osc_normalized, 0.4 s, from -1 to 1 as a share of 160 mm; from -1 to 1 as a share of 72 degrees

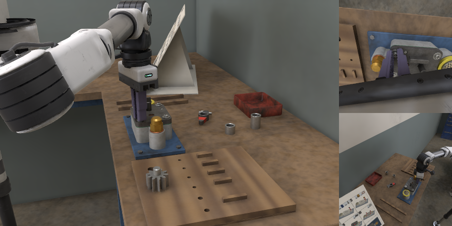R 509 -41 80, 0 0 -100, -29 96 0, 10. Base. Camera 400 -822 383, 21 91 -36, 97 -24 -3

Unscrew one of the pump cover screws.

[-0.006, 0.004, 0.000, -0.001, 0.004, 0.332, 1.00, 0.000, 0.000, 0.000]
